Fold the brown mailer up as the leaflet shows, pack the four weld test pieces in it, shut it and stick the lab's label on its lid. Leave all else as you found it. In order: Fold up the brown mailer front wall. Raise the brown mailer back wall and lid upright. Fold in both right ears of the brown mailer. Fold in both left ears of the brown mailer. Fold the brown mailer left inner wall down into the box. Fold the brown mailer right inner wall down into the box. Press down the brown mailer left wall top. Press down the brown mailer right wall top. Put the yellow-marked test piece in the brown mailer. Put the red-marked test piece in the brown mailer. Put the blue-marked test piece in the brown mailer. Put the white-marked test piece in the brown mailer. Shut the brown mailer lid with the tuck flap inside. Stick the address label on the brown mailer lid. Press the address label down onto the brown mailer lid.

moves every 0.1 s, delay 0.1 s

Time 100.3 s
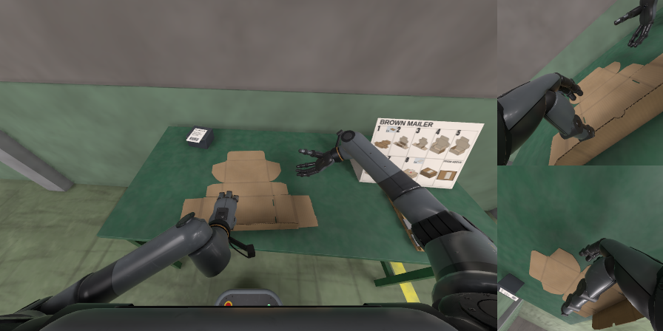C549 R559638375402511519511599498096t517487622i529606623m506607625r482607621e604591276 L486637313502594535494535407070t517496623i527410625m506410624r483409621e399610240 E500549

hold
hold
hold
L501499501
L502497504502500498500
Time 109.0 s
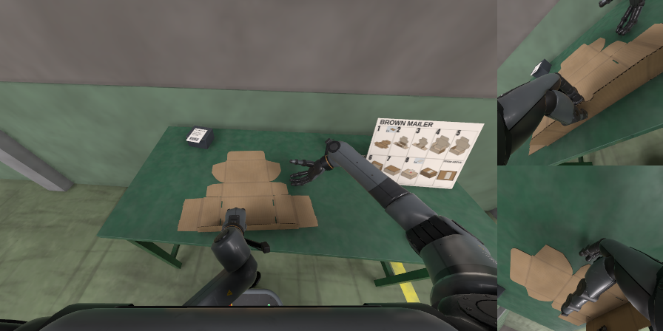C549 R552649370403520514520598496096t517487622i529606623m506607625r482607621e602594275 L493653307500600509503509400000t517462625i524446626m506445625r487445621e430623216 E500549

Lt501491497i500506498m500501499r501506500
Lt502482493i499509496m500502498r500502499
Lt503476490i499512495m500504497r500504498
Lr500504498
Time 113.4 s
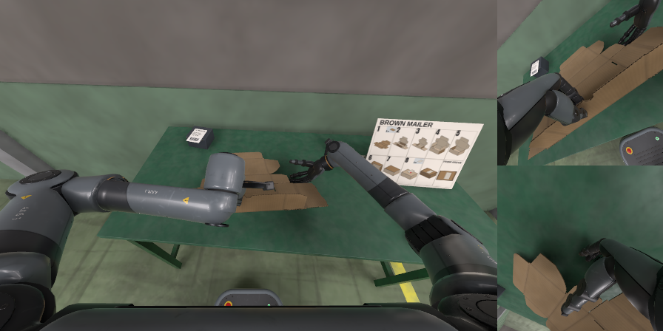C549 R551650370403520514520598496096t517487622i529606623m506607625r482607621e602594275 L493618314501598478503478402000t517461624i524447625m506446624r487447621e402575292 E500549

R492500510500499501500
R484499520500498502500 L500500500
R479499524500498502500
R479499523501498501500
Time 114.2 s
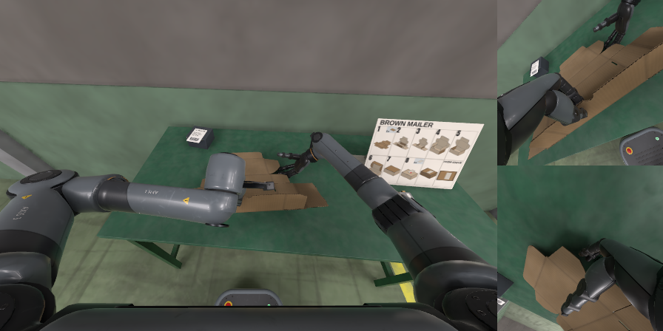C549 R536649381402516509516599498096t517487622i529606623m506607625r482607621e588594288 L493618314501598479503479402000t517461624i524447625m506446624r487447621e402575292 E500549

R474500502500499501500
R473500501500499501500
R473500501500499501500
R475499501 Li499515493
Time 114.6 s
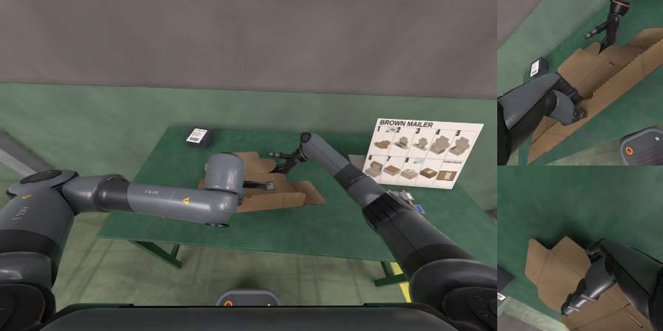C549 R524649382401514508514599498096t517487622i529606623m506607625r482607621e583595290 L493618314501598479503479402000t517460624i524446626m506447624r487449620e402575292 E500549

R485500501500500501500
R495500500
hold
hold
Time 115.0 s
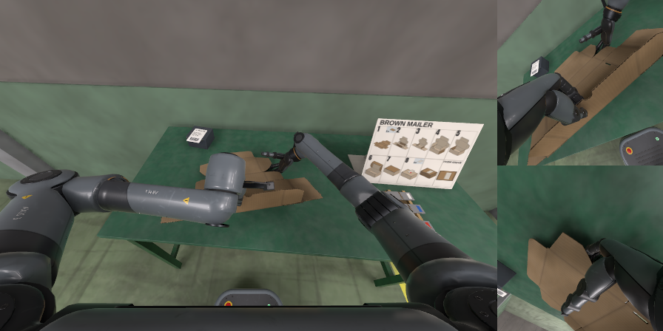C549 R520649382401514508513599498096t517487622i529606623m506607625r482607621e581595291 L493618314501598479503479402000t518460624i524445625m506447624r487449620e402575292 E500549

hold
hold
L500505499
L499511499501501499500
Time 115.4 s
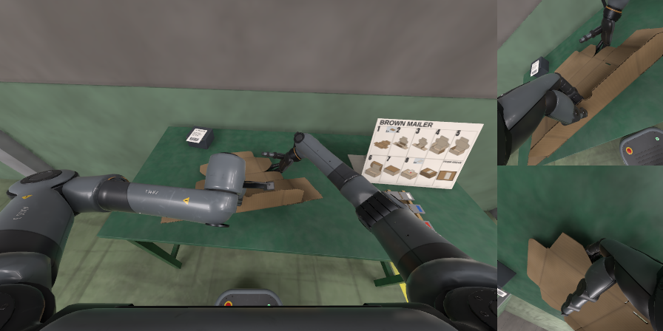C549 R520649382401514508513599498096t517487622i529606623m506607625r482607621e581595291 L493619314501598479503479402000t518460624i524445625m506447624r487449620e402575292 E500549

L499514498502501499500
L499515497503501500500
L499517496504500500500
L499520495505500500500e498507496
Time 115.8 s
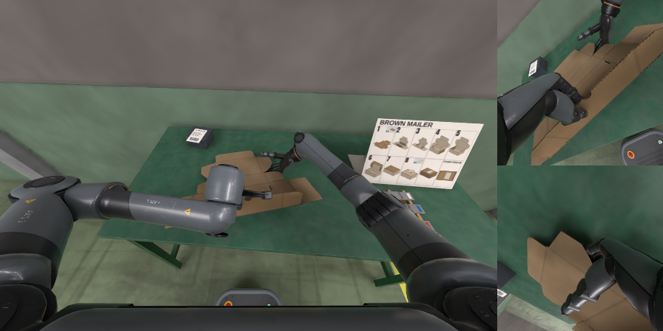C549 R521649382401514508514599498096t517487622i529606623m506607625r482607621e581595291 L493625313501599483502483402000t518460624i524446625m506447624r487450620e401578289 E500549

L499522495505501500500
L500522496505500500500
Rr500499499 L500522495505500500500i499516493m500502499r500501500
Ri500499500 L500522495505500500500
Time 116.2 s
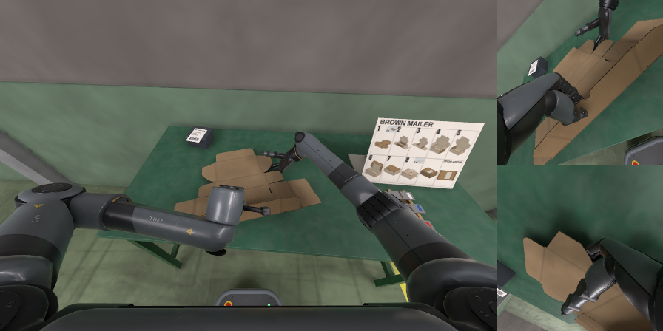C549 R521649382401514507513599498096t517487622i529607623m506607625r482607621e581595291 L492634311501600490502490401000t518460624i524446625m506447624r487449620e401582287 E500549

L500522495505500500500
L501522496505500501500e503509497
Rr500501500 L501519497505501501500
L500517497504501500500
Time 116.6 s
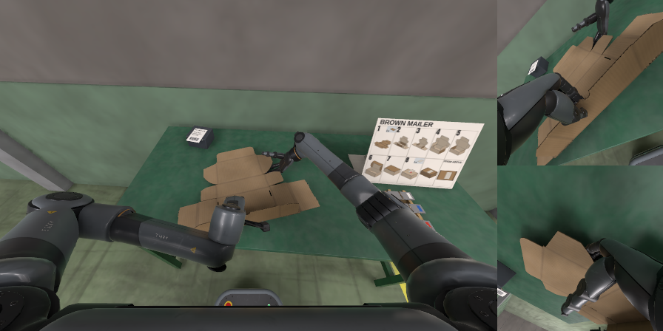C549 R521649382401514507513599498096t517487622i529606623m506607625r482606620e581595291 L493644310500600498502498400000t518460624i524446625m506447624r487449621e402586285 E500549

L500516496503500500500
Rr500500501 L501516496503500500500
L500516496504500500500
L499514496504500500500e502506498
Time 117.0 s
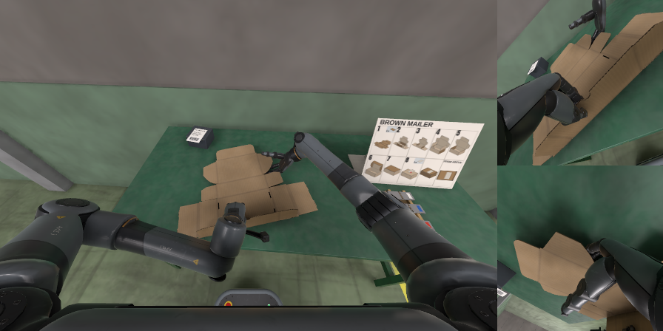C549 R520649382401513507513599498096t517487622i529606623m506607625r482608621e581595291 L493651308500600503502503400000t518460624i524446625m506447624r487449620e403590283 E500549

L499509497
L500503499
hold
Rr500499500
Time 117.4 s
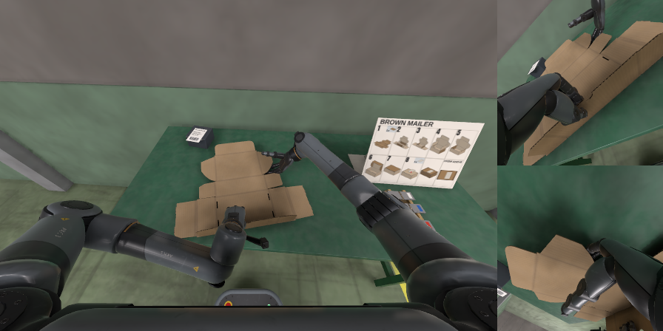C549 R520649382401513508513599498096t517487622i529606623m506607625r482607621e581595290 L492652307500600505502505400000t518460624i524446625m506447624r487449620e403590283 E500549

Lt502479491m500501500
R500500501500499500500 L500501500
R501499503500498501500 L500502500
R501499504500498501500
R501500504500497501500 L500502501
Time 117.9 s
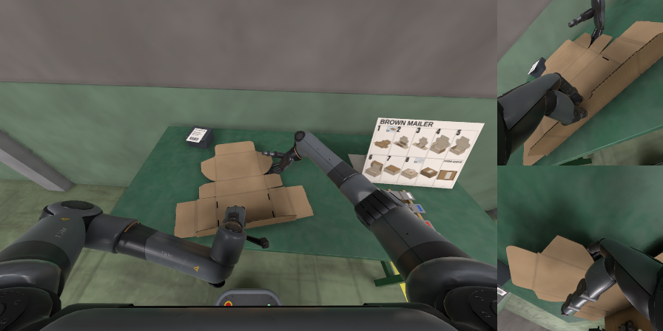C549 R521648383401512505512599499096t517487622i529606623m506607625r482606621e579594292 L493653308500600505502505400000t517460623i524446625m506447624r487449620e404591283 E500549

R500500509500495501500
R499499512500494501500 L500502500
R497499511501494501500
R497500505500496501500i500499500e462472521
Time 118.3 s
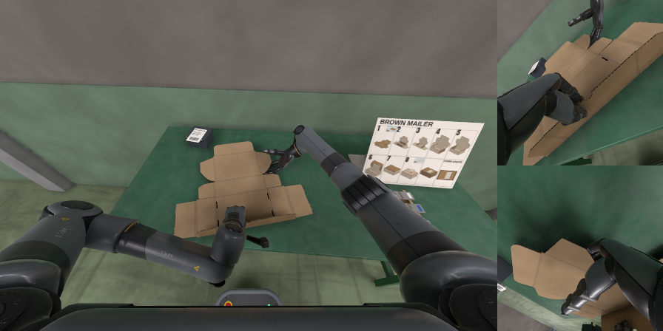C549 R521648386401510497510599500096t517487622i529606623m506607625r482606621e567586301 L493653308500600505502505400000t517460623i524445625m506446624r487450620e404591283 E500549

Ri500498501
Ri500496501e491493504
Ri500495501
R500500500i500495501
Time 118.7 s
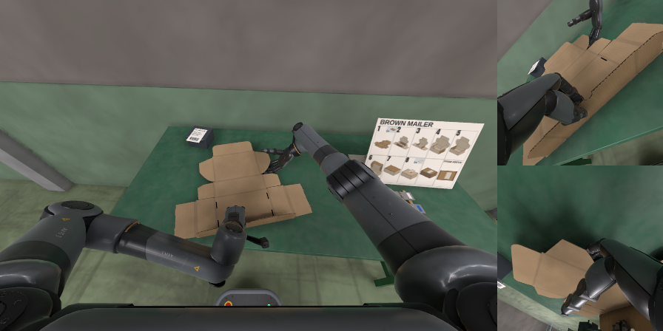C549 R520648387401510496510600500096t517487622i529602624m506607625r482606621e561581304 L493653308500600505503505400000t518460623i524445625m506446624r487450620e404591283 E500549

Ri500497501 L500500500
Ri500497501
Ri500496501
Ri500496501
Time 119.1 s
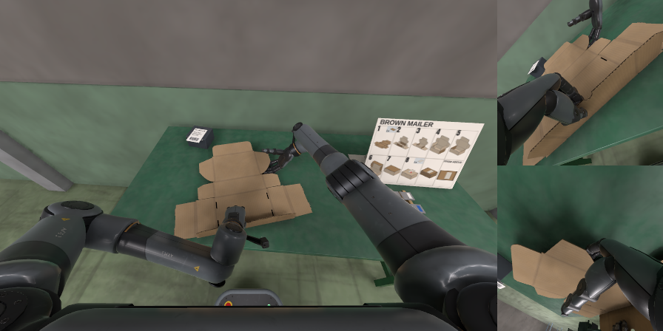C549 R520649387401510496510600500096t517487622i528599625m506607625r482606621e561581304 L493653308500600505502505400000t518460623i524445625m506446624r487450620e404591283 E500549

Ri500497501
Ri500497501 L500501500500500500500t500490497i499509497
L501502501t499500500i500501500m500501500r500500501
L501502501500500500500t500501500i500499500m500499500r500499500
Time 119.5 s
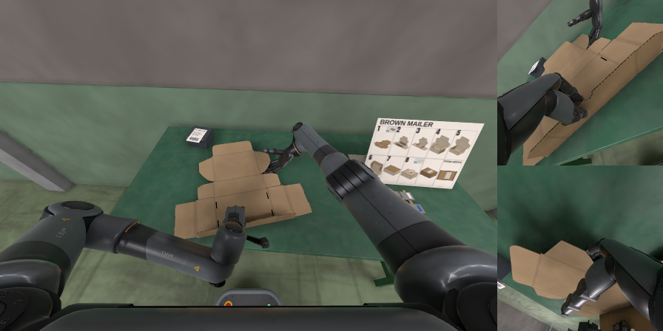C549 R520648387401510496510600500096t517487622i528596626m506607625r482606621e561581304 L493653308500600505503505400000t517461624i524445626m506447624r487450620e404591283 E500549

L501502501500499500500t500501500i500498500m500498500r500498500
Lt501501499i500498499m500497500r500497499
Ri500501500 L501500501t500502499i500497499m500496500r500496500
L501499501500499500500t500508499i501491499m500491500r499489500
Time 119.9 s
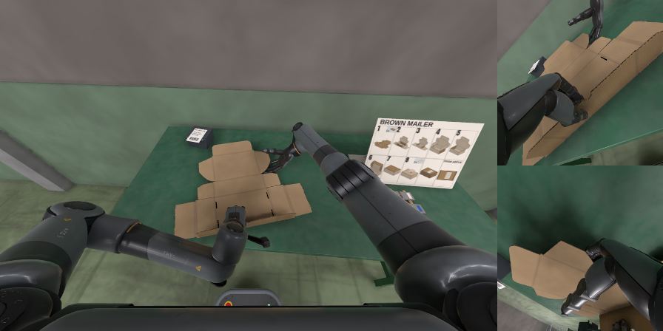C549 R520649387401510496510600500096t517487622i528596626m506607625r482606621e561581304 L493654308500600505504505400004t517463623i524443625m506444624r487447620e404591283 E500549

Lt500514500i501487500m500488500r499484501
L500499501500499500500t500517500i501484500m500487500r498481501
Ri500501499 Lt500518500i502484500m500486500r498481501
L500500501500498500500t499518500i502483500m500485501r499486501
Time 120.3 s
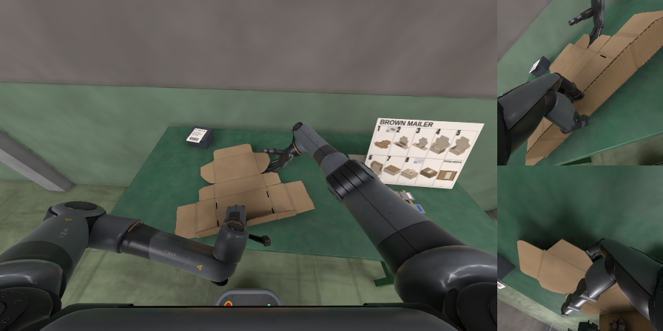C549 R520648387401510496510600500096t517487622i528597626m506607625r482606621e561581304 L493653309500600505505505400036t517480623i526426625m506429624r485427621e405592283 E500549

L499501501499497500500t500516500i501485500m500483500r499484500
Ri500502500 L497501502498496500500t500510500m500486500
Ri500501500 L496501502497495500500
Ri500499500 L496502503497495500500
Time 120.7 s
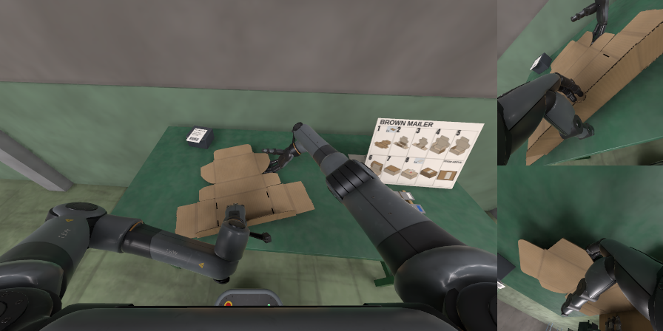C549 R520649387401510496510600500096t517487622i528599625m506607625r482606621e561581304 L492654309500600503511503401067t517495623i527411625m506412624r484412621e405592283 E500549

L496504503497496499500m500499500
Ri500498501 L494505503497497499500
Ri500498501 L494505504498497500500
L495505504498497500500
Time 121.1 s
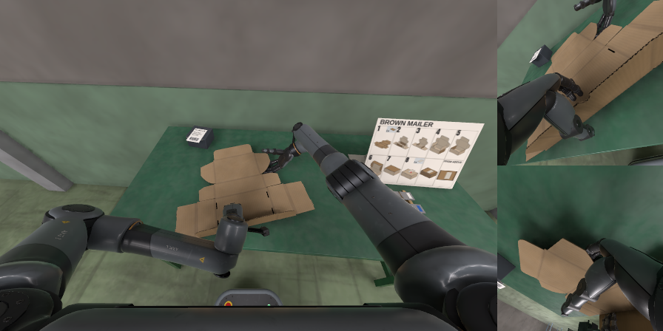C549 R520649387401510496510600500096t517487622i528598626m506607625r482606621e561581304 L490656311501600498517498401068t517495623i527411625m506411624r484411621e404593282 E500549

Ri500498500 L495505504497497499500
L495505503497498499500
L497505502
L499506501
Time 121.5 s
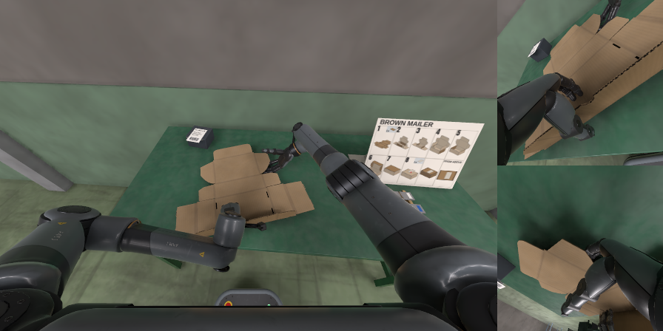C549 R520649387401510496510600500096t517487622i528596626m506607625r482606621e561581304 L488658312502600495519494402068t517495623i527411625m506411624r484411621e403592281 E500549

L500506500e502500502
Re497498501 L500506500
L500506500
L500505500
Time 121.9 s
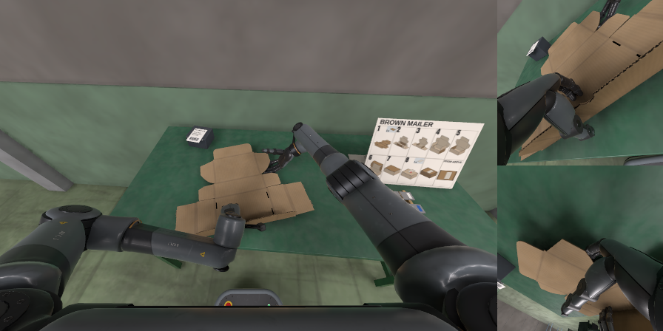C549 R520649387401510496510600500096t517487622i528596626m506607625r482606621e560581304 L488661312502600495519495402068t517495623i527411625m506411624r484411621e403593281 E500549

Ri500499501
hold
Ri500498501
Ri500498500
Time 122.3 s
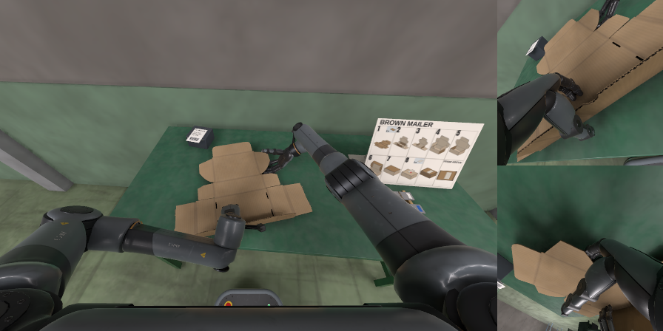C549 R520649387401510496510600500096t517487622i528596626m506607625r482606621e560581304 L488661313502600495519495402068t517495623i527411625m506411624r484411621e404593281 E500549

Ri500499500 L500502500
Ri500501499 L500505500
Ri500502499 L500506500
L500506499
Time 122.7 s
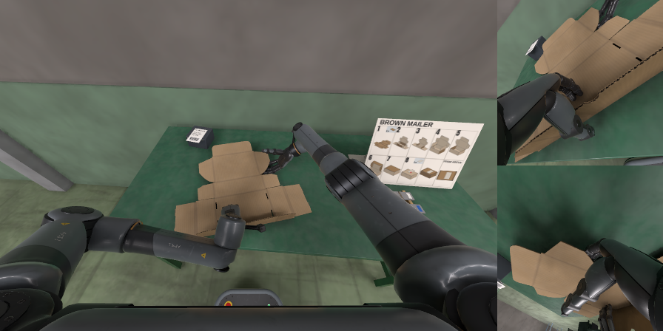C549 R520649387401510496510600500096t517487622i528597625m506607625r482606621e560581304 L488662313502600495519495402068t517495623i527411625m506411624r484411621e404593281 E500549

L500506499
L499506499
Ri500498501 L499506499
Rr500499500 L499507499i500501500m500500501
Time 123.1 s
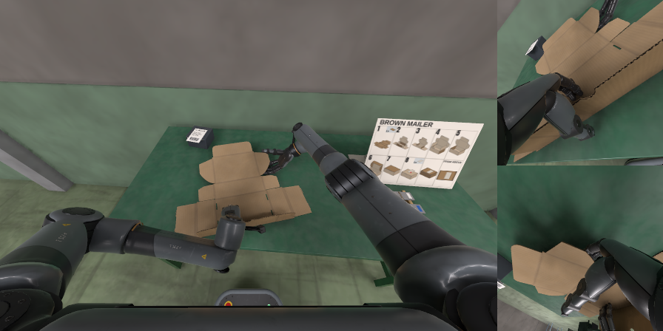C549 R520649387401510496510600500096t517487622i528598625m506607625r482608621e560581304 L488663313502600496519496402068t517495623i527411625m506411624r484411621e404594281 E500549

Ri500497501 L500508499
hold
L499509499
Lm500500502
Lm500499502
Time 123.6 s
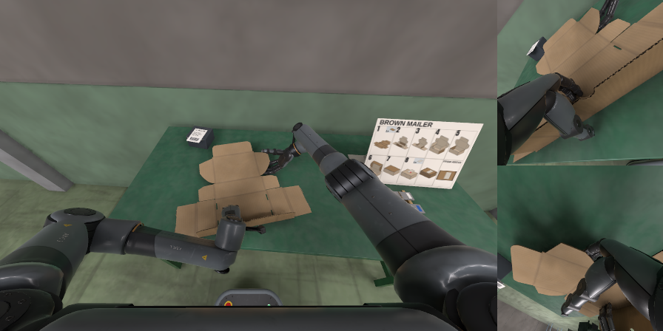C549 R520649387401510496510600500096t517487622i528597626m506607625r482608621e560581305 L488663313501600498520498402067t517495623i527412625m506412624r484411621e404594281 E500549

Li500499500
Rr500498501
hold
Lm500498502
R503496507504500500500e516505496
R503497502508500501500e542514487
R501503492508499503500 Li500498501m500498503
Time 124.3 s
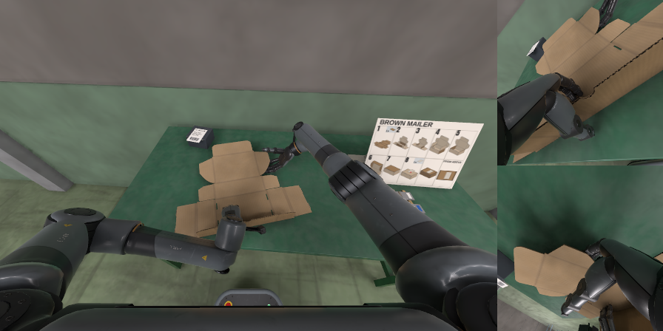C549 R521647388401510497510599506096t517487622i528597626m506607625r482607621e569584302 L489663313501600498519498402067t517495623i527412624m506412624r484411621e405594281 E500549

R500504487508499504500e540516480 Lm500497503
R501501491512500504500r500501500
R501500492514500504500 L499510499
R501498493513499503500
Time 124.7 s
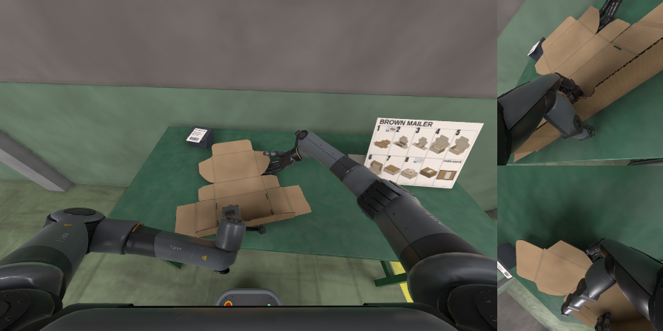C549 R521647383400505497504597523096t517487622i528597626m506607625r482607621e583590294 L488663313501600498520498402068t517495623i527411626m506412625r484411621e404594281 E500549

R502498493512499503500 L499509499i500499499
R501499493512499504500 Lm500496502
R501499493512499504500 Li500500499
R501499493512499503500 Li500501500
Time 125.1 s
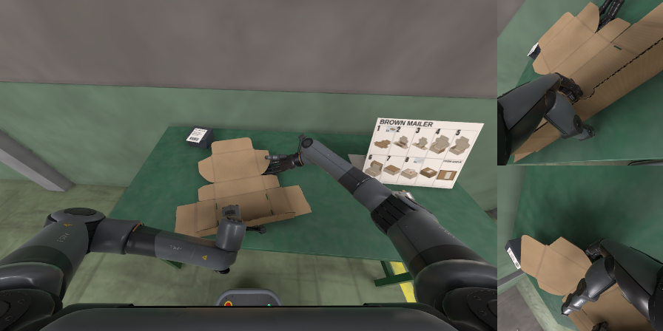C549 R522646380400501496499591541096t517487622i528598625m506607625r482607621e589594287 L488663313501600498520498402068t517495623i528410625m506412625r484411621e404594281 E500549

R500498493511499503500i500496501
R495496494509498502500 Lm500495502
R490494495507498502500
R488492495507497502500
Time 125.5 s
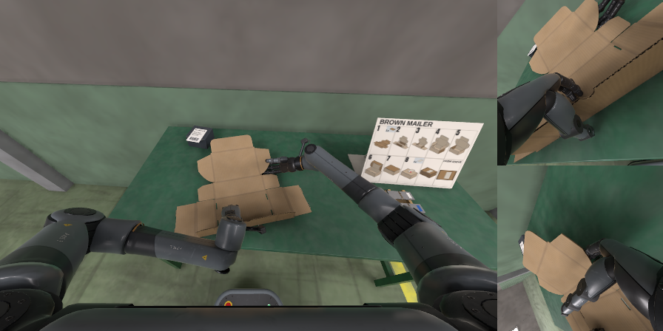C549 R520645377400499494496585553096t517487622i528599625m506607625r482607621e592597282 L488663313501600498520498402067t517495623i527411625m506412625r484411621e404594281 E500549

R489492494507497501500 Lm500495502
R491491493507497501500i499495501
R492491493507497501500 Lm500495502
R493491493507497501500
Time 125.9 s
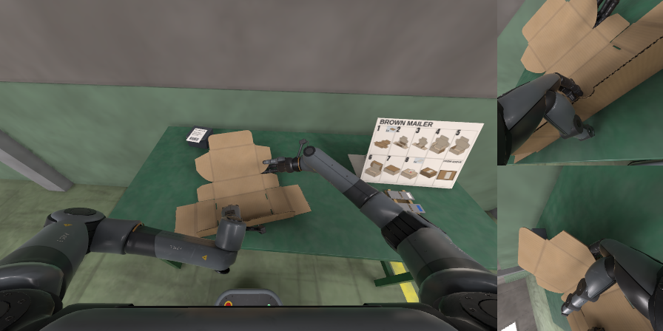C549 R517641373401499490493578562096t517487622i528598625m506607625r482607621e594599279 L488663313501600498520498402068t517495623i527411625m506411625r484411621e404594281 E500549

R494491491508497502500i500495501
R497491488511497502500e508503488
R500490485513496503500 Lm500495502
R502489483513496503500
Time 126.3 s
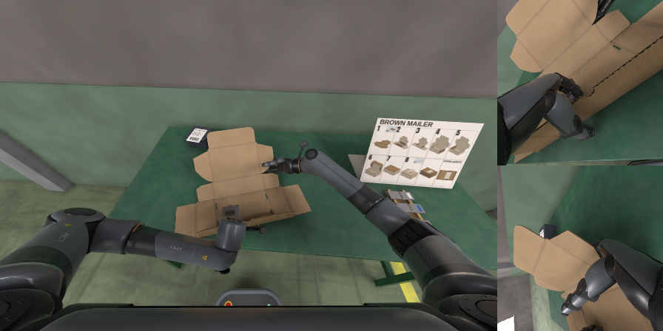C549 R516637368401498485487567573096t517487622i528596626m506607625r482607621e597600274 L488663313501600498520498402068t517495623i527411625m506411625r484411621e405594281 E500549

R503490482514497503500
R503492480515498502500
R504494479516498501500
R504495479516498501500i500498500
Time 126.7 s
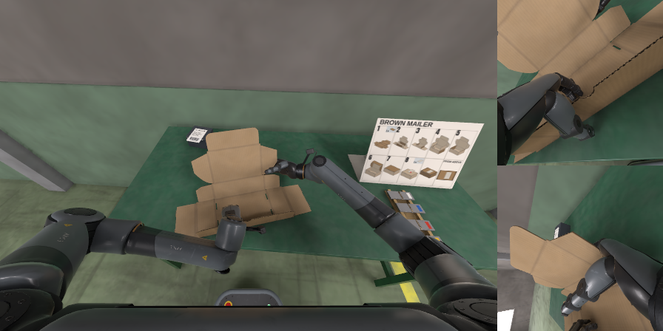C549 R517633359402499481483549586096t517487622i528595626m506607625r482607621e600604264 L488663313501600498520498402068t517495623i527411625m506411625r484411621e405594281 E500549

R504496479515499502500i500499500 Lm500495501
R504498479514499501500
R504500479513499500500
R503501479513499500500 Lm500495502
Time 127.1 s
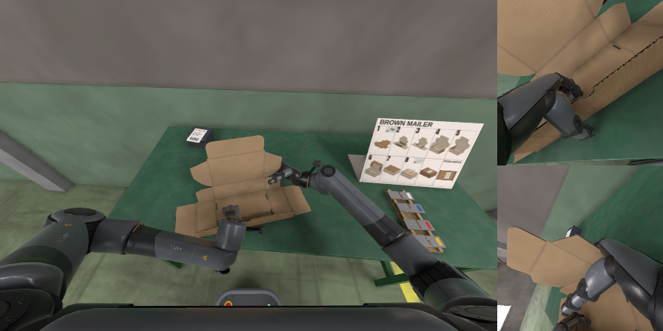C549 R519632349402503480482529594096t517487622i528596626m506607625r482607621e601608253 L488663313501600498520498402068t517495623i527411625m506411624r484411621e405594281 E500549

R502502480512498499500
R502503481510499499500
R502504482509499499500r500499500e501502481
R501504482508499498500
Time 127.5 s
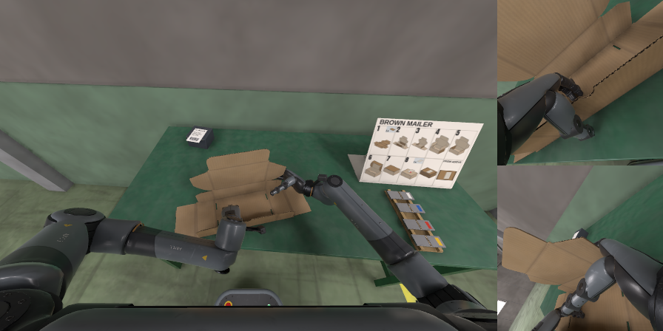C549 R521633341402508480481513597096t517487622i528595626m506607625r482608621e601610244 L488663313501600498520498402068t517495623i527411625m506411624r484411621e404594281 E500549

R501504484507499498500r500498500
Ri500503500
R498501498i501507499r500497500
Ri501508498r500496501
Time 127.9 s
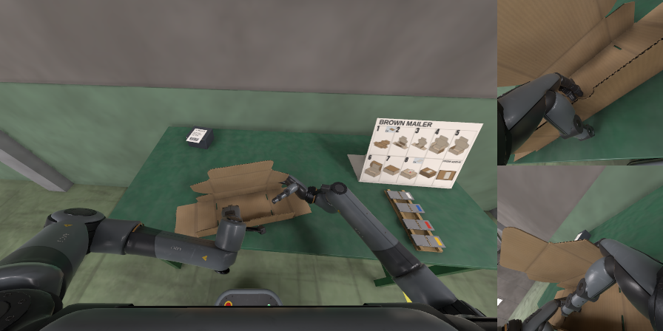C549 R521634336403510480481507598096t517487622i528599626m506607625r482609620e601611240 L488663313501600498520498402068t517495623i527412625m506411624r484411621e404594281 E500549

Ri501507498 Lm500494503
hold
Rr500495501
Ri500501500
